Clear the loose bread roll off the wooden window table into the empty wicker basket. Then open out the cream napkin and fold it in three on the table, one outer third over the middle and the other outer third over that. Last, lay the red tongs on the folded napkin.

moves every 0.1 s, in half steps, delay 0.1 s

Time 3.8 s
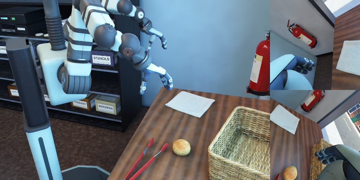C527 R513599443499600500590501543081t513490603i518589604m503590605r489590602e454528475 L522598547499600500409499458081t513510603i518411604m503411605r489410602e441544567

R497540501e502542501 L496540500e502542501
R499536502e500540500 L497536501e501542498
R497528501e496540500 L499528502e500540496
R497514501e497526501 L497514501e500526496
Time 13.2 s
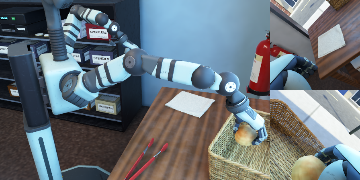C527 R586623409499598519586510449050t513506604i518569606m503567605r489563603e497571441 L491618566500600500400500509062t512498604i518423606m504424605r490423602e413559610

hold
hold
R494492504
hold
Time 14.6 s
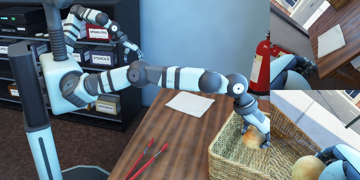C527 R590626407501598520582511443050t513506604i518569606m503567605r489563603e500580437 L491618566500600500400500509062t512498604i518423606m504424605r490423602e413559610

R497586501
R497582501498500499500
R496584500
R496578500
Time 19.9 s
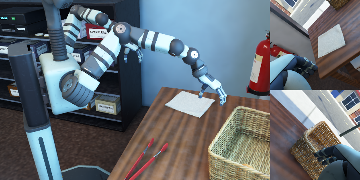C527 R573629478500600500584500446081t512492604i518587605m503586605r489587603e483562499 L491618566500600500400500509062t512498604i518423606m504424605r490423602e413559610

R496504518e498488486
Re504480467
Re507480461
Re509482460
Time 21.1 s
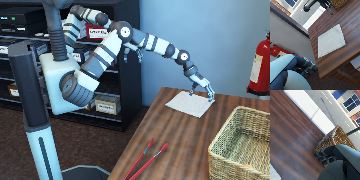C527 R569640506500600500585500448081t512492604i518586605m503587605r489587603e482563500 L491618566500600500400500509062t512498604i518423606m504424605r490423602e413559610

R483540596500498500500t500498499i500502499m500502500r500502500
R485542596500498500500t500502501i500498501m500498500r500498500e510550540
R485542596500498500500t500498500i500502500m500502500r500501500e518556532
R487538593500498500500r500502500e510562535
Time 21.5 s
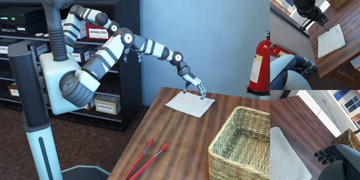C527 R566648525500600500586500449081t512491604i518587605m503587605r489587603e483570508 L491618566500600500400500509062t512498604i518423606m504424605r490423602e413559610

R488528565e504550530
R492512527
hold
hold
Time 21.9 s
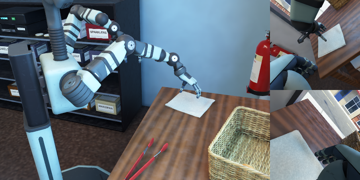C527 R564653536500600500587500450081t512490603i518589604m503589605r489590602e484579513 L491618566500600500400500509062t512498604i518423606m504424605r490423602e413558610

R499498497
hold
R501506498
R506530501
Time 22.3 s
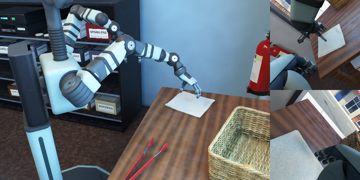C527 R564654536500600500587500450081t512490603i518589604m503589605r489590602e484579513 L491618566500600500400500509062t512498604i518423606m504424605r490423602e413558610

R512548503
R510548502
R504536500
R501524498
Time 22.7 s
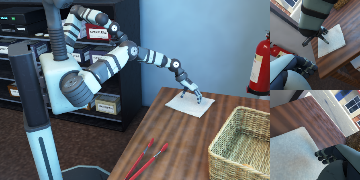C527 R566663537499600500587500450081t512490603i518589604m503589605r489590602e487587514 L491618566500600500400500509062t512498604i518423606m504424605r490423602e413558610

R499516497
hold
R498502499
hold
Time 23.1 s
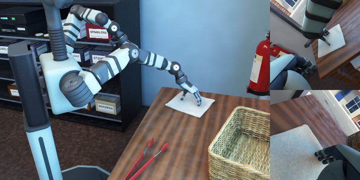C527 R566666537500600500587500450081t512490603i518589604m503589605r489590602e488588515 L491618566500600500400500509062t512498604i518423606m504424605r490423602e413558610

hold
R497498497
hold
R499502497
R499506497
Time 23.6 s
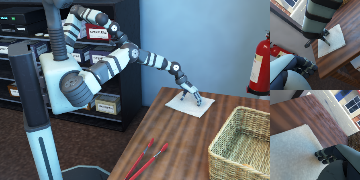C527 R566666537500600500587500450081t512490603i518589604m503589605r489590602e488589515 L491618566500600500400500509062t512498604i518423606m504424605r490423602e413558610

R499506497
hold
hold
R496504498499500497500
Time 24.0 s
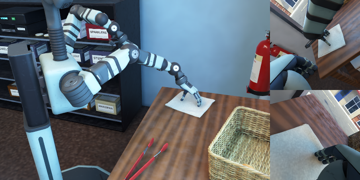C527 R566666537500600500587500450081t512490603i518589604m503589605r489590602e488589515 L491618566500600500400500509062t512498604i518423606m504424605r490423602e413558610

R497506497499496497500m500501501
R492504488499486497500t501500500
R486506478498474499500m501501500e508462473
R479506473499468502500e513454462
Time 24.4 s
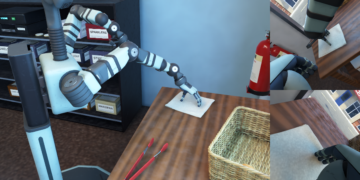C527 R566667536502600499590497456081t514489603i518589604m503589606r489590602e487587514 L491618566500600500400500509062t512498604i518423606m504424605r490423602e413558610

R478506470499464502500e513454457
R480506471500464500500t498501500
R479506473500464500500
R479506473500464500500t497501500m499501500
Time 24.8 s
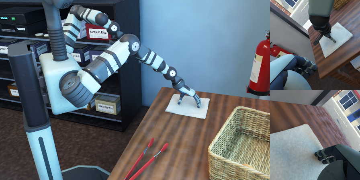C527 R562667530502600500599498484081t515489603i518589604m504590605r489590602e489574504 L491618566500600500400500509062t512498604i518423606m504424605r490423602e413559610

R480506471500464500500
R478506470500464500500t497501500
R478506470500464500500t497501500
R480506471500464500500t497501500
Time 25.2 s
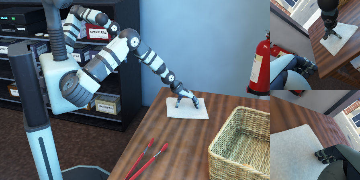C527 R558666524502600501599498510081t513489603i518589604m503590605r489590602e490567496 L491618566500600500400500509062t512498604i518423606m504424605r490423602e413559610

R480506471498464499500
R480506471498464499500
R478506470500464500500
R480506471500464500500t498501500m500499500
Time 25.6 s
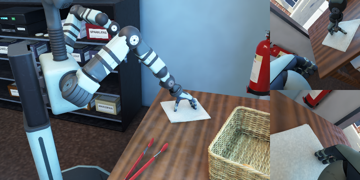C527 R554666519502600501593498536081t512490603i518589604m503591605r489590602e491564488 L491618566500600500400500509062t512498604i518423606m504424605r490423602e413559610

R480506471500464500500t498502500
R480508471500464500500
R480508471500466500500t499502500
R488508479500478500500t499502500
